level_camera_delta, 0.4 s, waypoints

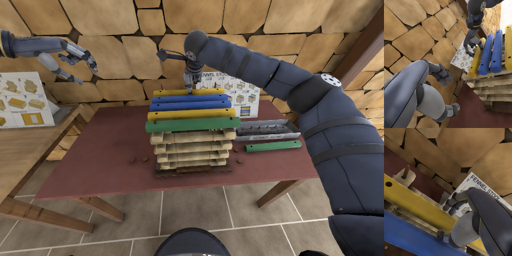R -12 286 514, -1 100 0, -7 0 100, 38, tips 15 21 124, 24 75 126, 6 74 125, -10 42 58, -22 41 53. L -340 168 411, 36 89 27, -72 45 -53, 44, tips 15 -17 124, 24 -76 125, 6 -76 125, -10 -40 66, -21 -39 59. Base. Head -1 45. Camera 569, 0 71 71, 100 0 0

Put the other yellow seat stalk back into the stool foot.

R501488499500500500507t500494501i500500500m500500500r500499507l501498505 L501499500500499500501t500501500i500501500m500500500r500500500l500500500 B500500501
